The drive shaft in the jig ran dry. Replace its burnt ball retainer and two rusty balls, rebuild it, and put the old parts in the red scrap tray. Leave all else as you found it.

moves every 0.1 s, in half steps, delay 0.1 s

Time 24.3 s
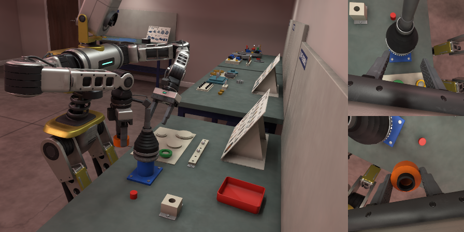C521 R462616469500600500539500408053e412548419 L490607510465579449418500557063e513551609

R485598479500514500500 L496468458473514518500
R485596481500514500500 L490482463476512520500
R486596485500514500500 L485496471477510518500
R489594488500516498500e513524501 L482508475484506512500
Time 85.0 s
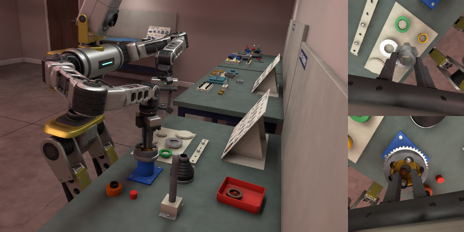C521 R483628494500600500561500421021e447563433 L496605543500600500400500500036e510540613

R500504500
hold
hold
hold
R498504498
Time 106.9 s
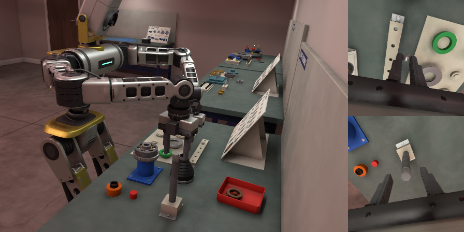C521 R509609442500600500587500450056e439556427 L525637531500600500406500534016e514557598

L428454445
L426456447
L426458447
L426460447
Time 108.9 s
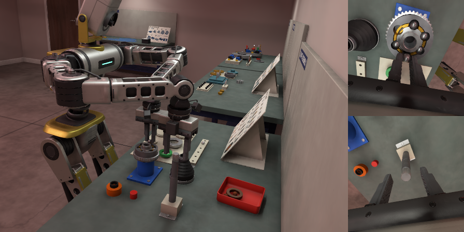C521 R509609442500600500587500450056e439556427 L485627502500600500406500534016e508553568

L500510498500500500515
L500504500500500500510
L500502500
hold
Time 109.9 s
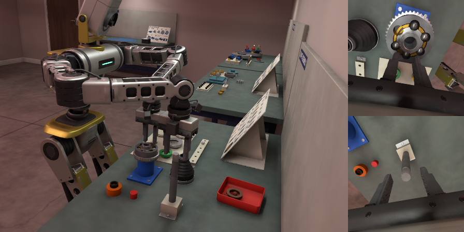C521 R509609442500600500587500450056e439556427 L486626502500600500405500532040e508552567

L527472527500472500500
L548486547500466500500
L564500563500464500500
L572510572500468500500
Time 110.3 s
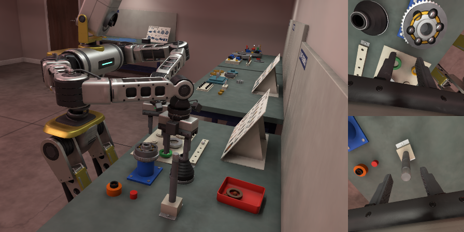C521 R509609442500600500587500450056e439556427 L493621510500600500401500512040e510548575

L574514571500470500500
L574518573500472500500
L574520573500474500500
L574522573502476500500
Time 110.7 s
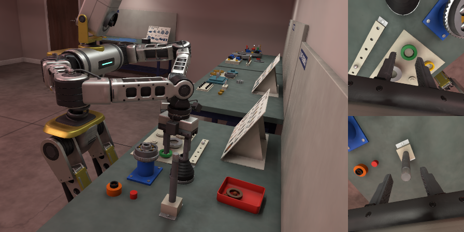C521 R509609442500600500587500450056e439556427 L510624525500600499401500490040e514549593

L574524573502476500500
L575528575500476500500
L573530576500474500500e493514557
L572532574500474500500e492508545
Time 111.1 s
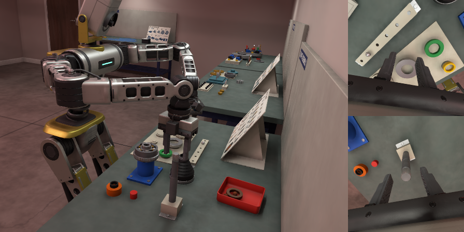C521 R509609442500600500587500450056e439556427 L526630542500600500404500471040e513552608

L572532572500472500500e491514541
Re502494502 L569536568500470500500e495522530
L564542563500468500500
L548542549502468498500
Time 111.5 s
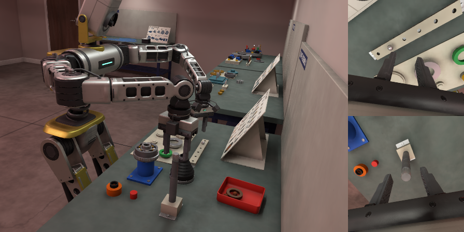C521 R509609442500600500587500450056e439556427 L541638557499600499413499451040e512556617

L529538530502470498500
L513534513500480500500
L503532503500490500500
L500518498
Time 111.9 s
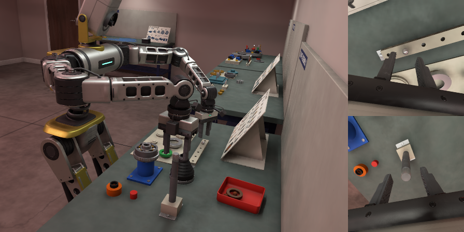C521 R509609442500600500587500450056e439555427 L547646563499600500424499436040e511560618

hold
L500500500
hold
L500502500
L502516502
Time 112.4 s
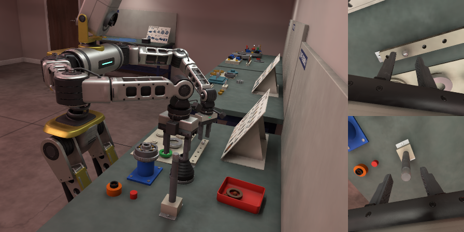C521 R509609442500600500587500450056e439555427 L547648562500600500424500435040e512562617

L504530501
L502534500
L502526500
L500516500
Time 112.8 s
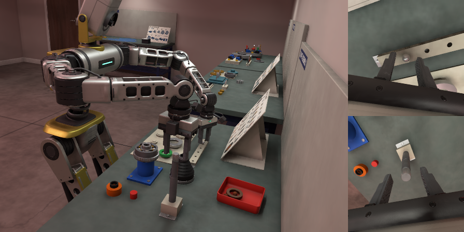C521 R509609442500600500587500450056e439555427 L547653563500600500424500435040e512565616

hold
hold
L500500500500500500473
hold
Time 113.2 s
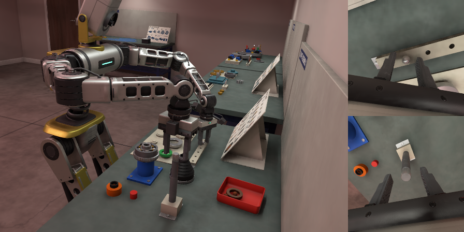C521 R509609442500600500587500450056e439555427 L548655563500600500424500435035e512566615

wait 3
L500500500500500500496
hold
hold
L500484500
L500468500
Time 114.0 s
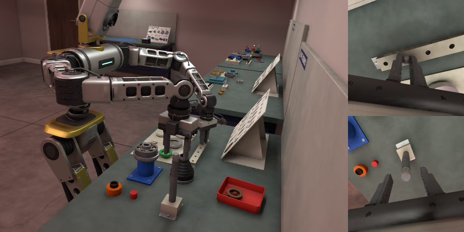C521 R509609442500600500587500450056e439555427 L547655563500600500424500435016e512566615

L502464500
L500470500
L500482500
L500494500
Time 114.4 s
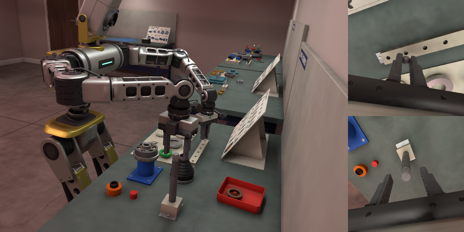C521 R509609442500600500587500450056e439555427 L548647563500600500424500435016e512562617

hold
hold
L483490481
L468480458
L453470439
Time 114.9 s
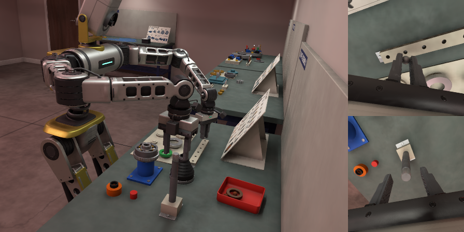C521 R509609442500600500587500450056e439555427 L546647561500600500424500435016e512562617

Re500502500 L445466429e508476465
L440464426
L442464425
L442464425
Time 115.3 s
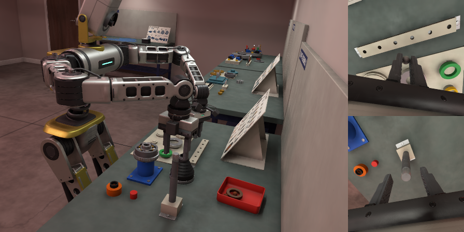C521 R509609442500600500587500450056e439556427 L535639547500600500424500435016e513557610

L440464426
L439464424
L439464422
L437464422e496478429
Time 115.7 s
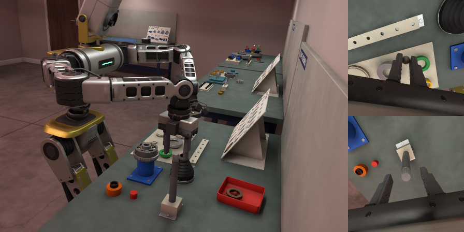C521 R509609442500600500587500450056e439556427 L522632530500600500424500435016e514554598

L437464424
L439466424
L439468422
L439470422
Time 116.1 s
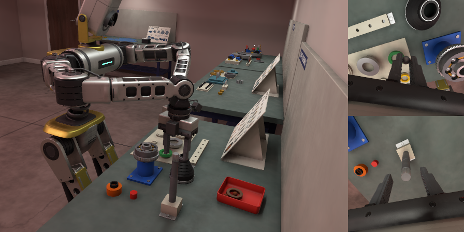C521 R509609442500600500587500450056e439556427 L508624513500600500424500435016e513549583

L439474422
L442482425
L446490432
L457506448
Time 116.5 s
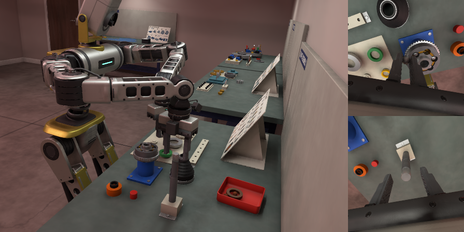C521 R509609442500600500587500450056e439556427 L495618497500600500424500435016e507548566

L474522465
L488532482
L497532495
L498520500
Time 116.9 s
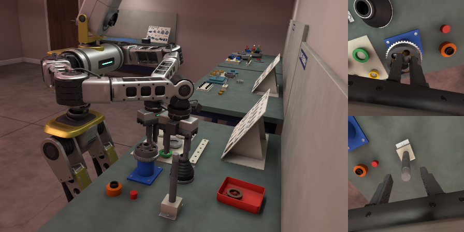C521 R509609442500600500587500450056e439556427 L488622488500600500424500435016e503551557

hold
hold
hold
L502504500
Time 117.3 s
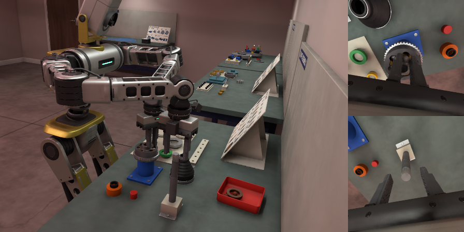C521 R509609442500600500587500450056e439556427 L488625488500600500424500435016e503552557

L502510502
L500516502
L498518500
L500516498
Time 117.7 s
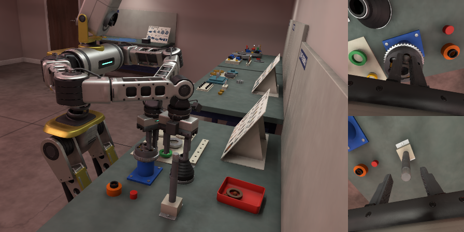C521 R509609442500600500587500450056e439556427 L488627489500600500424500435015e503553557

L502512498500500500514
L500506500500500500511
hold
hold
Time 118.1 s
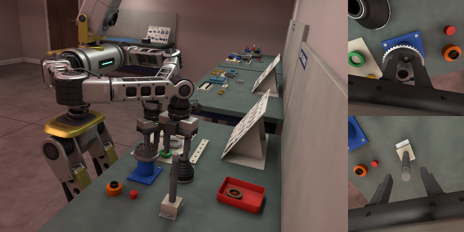C521 R509609442500600500587500450056e439556427 L488629488500600500424500435026e503555556

hold
hold
L502478502500502500540
L503458505500506500540
L505454521500518500540
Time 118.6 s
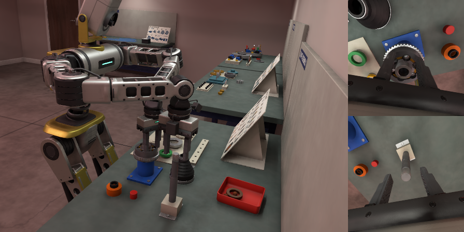C521 R509609442500600500587500450056e439556427 L488626489500600500423500436056e503554557

L510464543500528500519
L520482567500532500500
L524502585500532500500
L527518590500530500500
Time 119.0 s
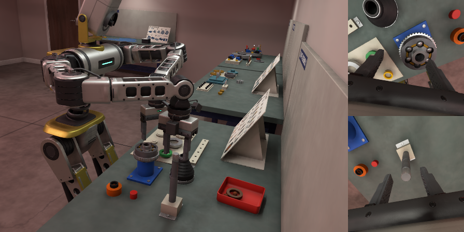C521 R509609442500600500587500450056e439556427 L491620500500600500412500453086e507549566

L526532588500528500500e522500577
L525544584502526502500e517508574
L525550581502526500500
L521562575502528500500
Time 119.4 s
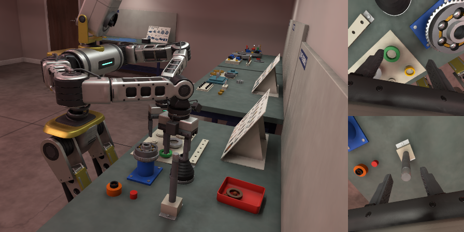C521 R509609442500600500587500450056e439556427 L497628519500600500404500473086e513549584

L519568565500530500500
L515568548500528500500
L509560531500524500500
L506548515500516500500
